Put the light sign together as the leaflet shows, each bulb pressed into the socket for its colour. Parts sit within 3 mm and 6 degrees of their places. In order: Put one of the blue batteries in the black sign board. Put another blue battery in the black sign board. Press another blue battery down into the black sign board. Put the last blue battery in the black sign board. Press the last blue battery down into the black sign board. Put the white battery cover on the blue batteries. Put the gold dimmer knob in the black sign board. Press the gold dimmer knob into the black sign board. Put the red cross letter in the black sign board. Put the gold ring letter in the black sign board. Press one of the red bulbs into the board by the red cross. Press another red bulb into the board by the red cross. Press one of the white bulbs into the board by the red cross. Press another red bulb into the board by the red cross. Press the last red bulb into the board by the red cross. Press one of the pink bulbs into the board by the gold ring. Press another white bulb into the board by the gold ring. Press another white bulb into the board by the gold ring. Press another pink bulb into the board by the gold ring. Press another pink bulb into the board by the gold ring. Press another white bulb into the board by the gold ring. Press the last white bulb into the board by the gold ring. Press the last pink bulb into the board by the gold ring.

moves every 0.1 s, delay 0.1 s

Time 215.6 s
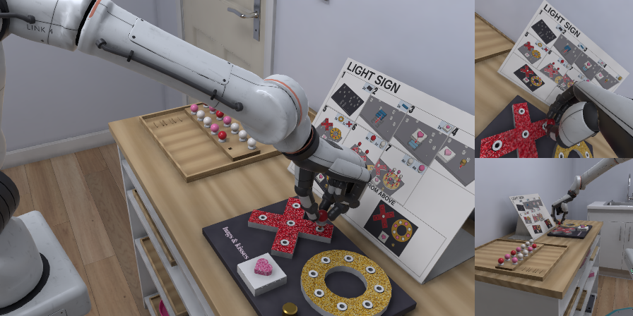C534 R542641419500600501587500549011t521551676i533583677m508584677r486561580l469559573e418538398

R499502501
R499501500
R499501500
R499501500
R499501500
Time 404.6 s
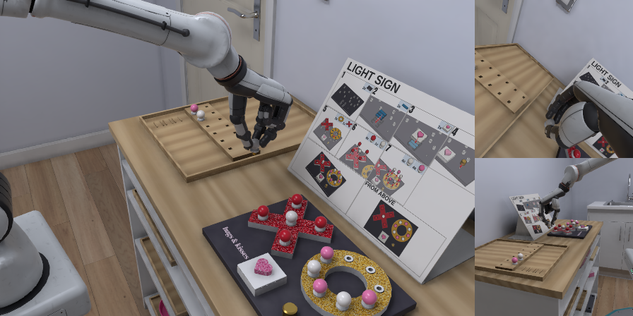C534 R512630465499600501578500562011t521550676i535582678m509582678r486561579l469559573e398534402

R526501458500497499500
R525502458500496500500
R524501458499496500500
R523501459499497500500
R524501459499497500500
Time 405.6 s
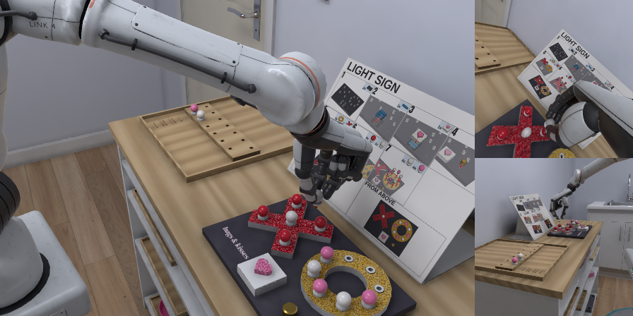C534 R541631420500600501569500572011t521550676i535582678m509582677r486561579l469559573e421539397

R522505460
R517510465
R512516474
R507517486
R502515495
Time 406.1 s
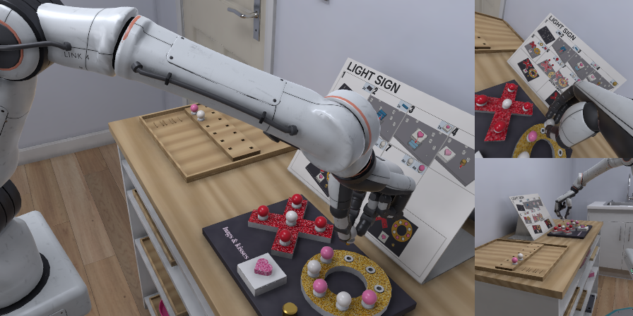C534 R552636400499600501568500573011t521550676i535582678m509582677r486561579l469559573e434546390

R499508500
hold
hold
hold
hold
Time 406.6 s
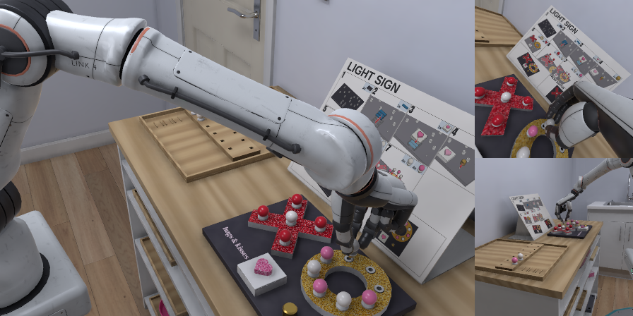C534 R553640399499600500568500573011t521550676i535582678m509582677r486561579l469559573e435546389

hold
R498499501
hold
R498499501
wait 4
R499500501
R500501501
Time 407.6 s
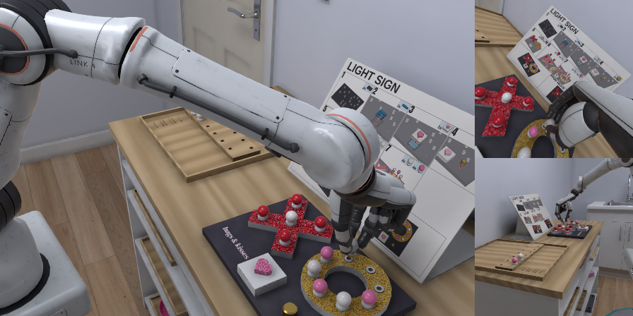C534 R553640399499600500568500573011t521550676i535582678m509582677r486561579l469559573e435546389

R500502500
hold
hold
hold
R499500501t504525491i496486495m499488494
R499501501t504526491m499487494
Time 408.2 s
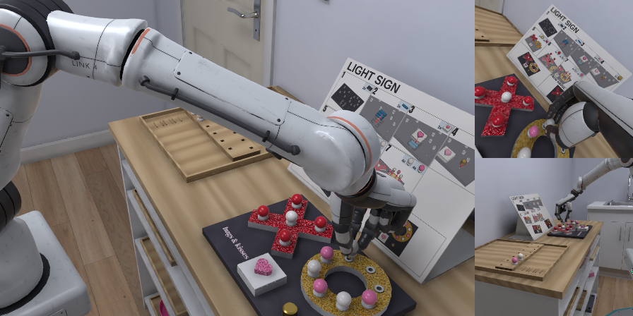C534 R553641399499600500568500573011t521550676i535582678m509582677r486561579l469559573e436547389

R498502500t504526490i496485494
R499503500
R499503500
R499503500
R499503500
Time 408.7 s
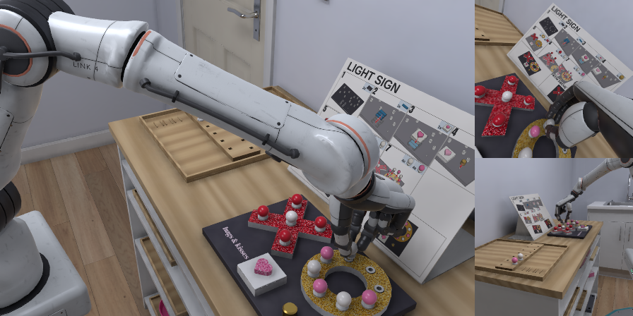C534 R553643400499600500568500573010t522550676i533582678m509581677r486561579l469559573e436547389

hold
hold
R499502499
hold
R499503500
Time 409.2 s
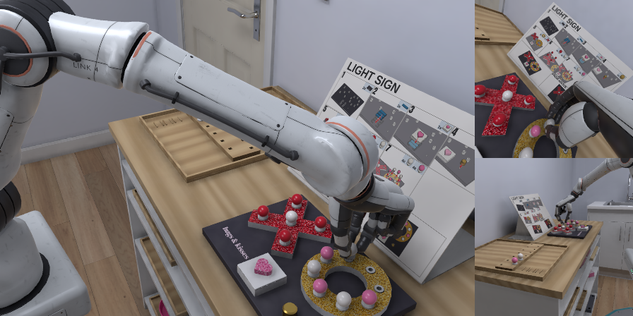C534 R553643399500600500568500573010t522550676i533582678m509581677r486561579l469559573e436547389

hold
R500502499t502526490
R500500499
R499501500
R499500499
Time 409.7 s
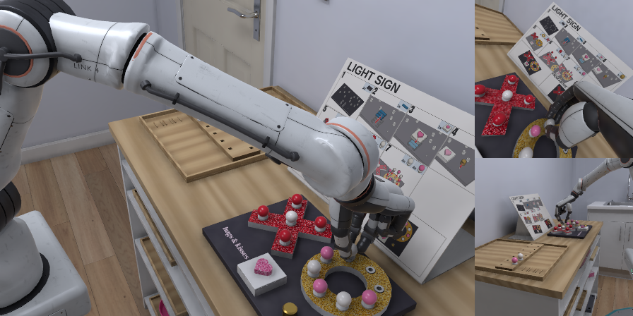C534 R553644399499600501568500573010t522550676i533582678m509581677r486561579l469559573e436547389

R499499499
R499500499
R498502500
hold
R499503500
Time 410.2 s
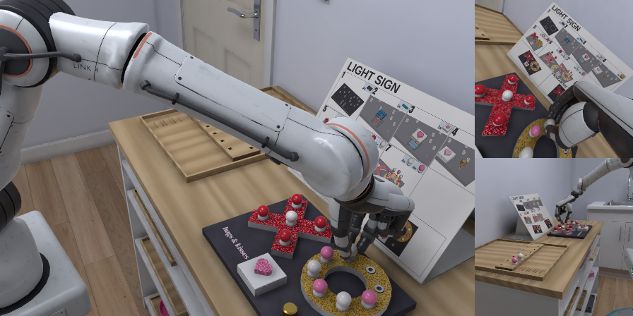C534 R553644399500600501568500573010t522550676i533582678m508581677r486561579l469559573e436547389

R499503499
R498502500
R498501501
hold
R499502500
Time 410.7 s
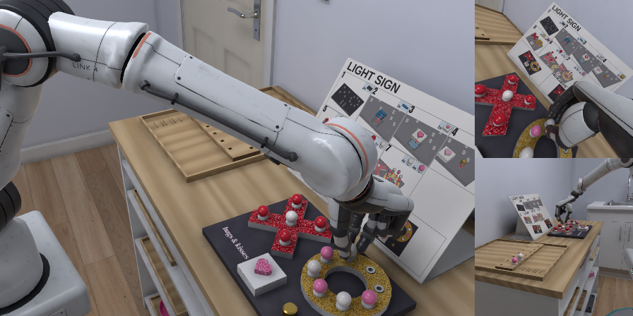C534 R553644400500600501568500573010t521550676i533582678m508581677r486561579l469559573e436547389

R499503500
R498504500
hold
R499504500
R499505500
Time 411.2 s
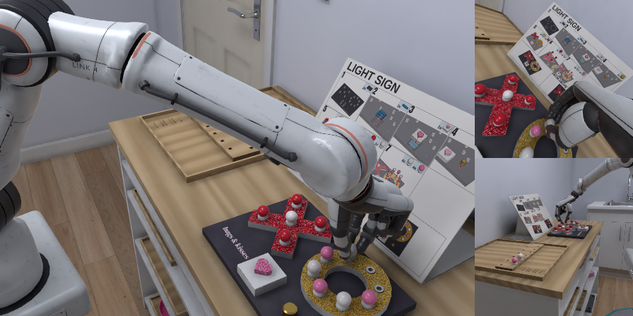C534 R553644400500600500568500573010t521550676i533582678m508581677r486561579l469559573e436547389

R498506500
R498506500
R499506500501500500500
R499506500t501526491
R498506500
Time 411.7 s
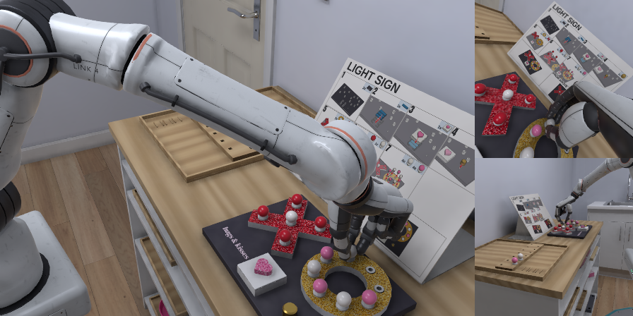C534 R553645400500600501568499573010t521550676i533582678m508581677r486561579l469559573e436547389

R498507501500499501500
R499508501
hold
R498508500
R498509500
R498509501500500501500
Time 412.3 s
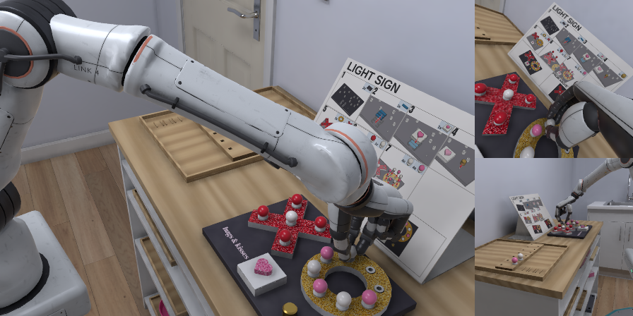C534 R553645399500600502568499573010t521549676i533581677m508581677r486561579l469559573e437547389

R500500500500500500500
hold
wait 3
R500497501t500514496i499493498m500494498
R500495501t500501500i500499500m500499500
R499493500t500499500i500501500m500501500
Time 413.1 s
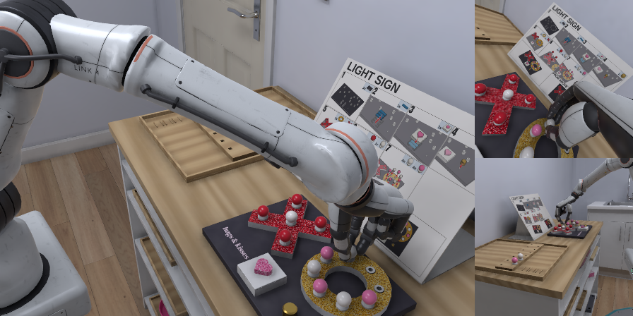C534 R553645399500600502568499573011t521549676i533581678m508581677r486561579l469559573e436547389

R499492500t500499499i499502499m500502499
R499491500t500498499m500502499
R498490500t500495500i500506500m500506500r500499502l500499502
R498487500t500493501i501509501m500509501r500499505
R499487500r500498505l501497507
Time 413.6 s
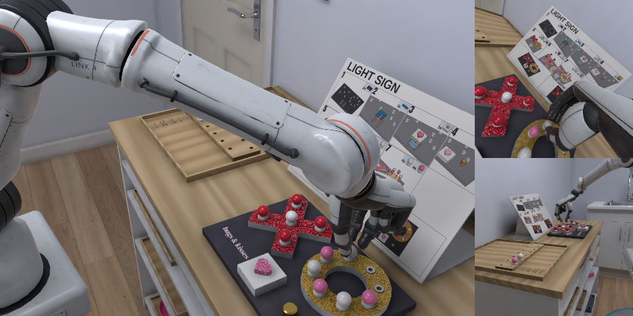C534 R553641399500600502568499574018t521546676i533585677m508585677r486560580l469559573e435546389

R499491500r500498509l501499504
Rr500499506l500499503
Rr499501505l500500502
Rr500500503l500500502
R499499502r500500503l501500502
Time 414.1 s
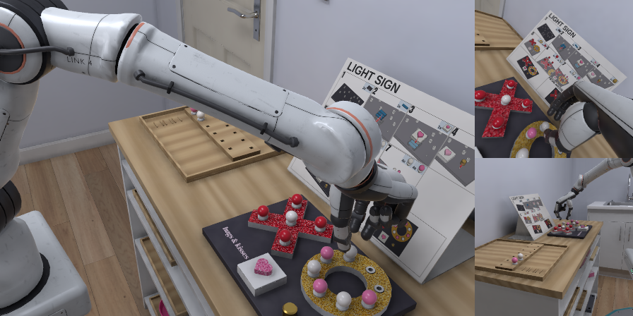C534 R553637399500600502568499573030t521540677i534592678m508592678r486558590l469556579e434546389

R495495509r500499502l501500502
R489492517r500499502l500500502
R483493527l500500502
R479496535500501500500l500500502
R476496540500502500500
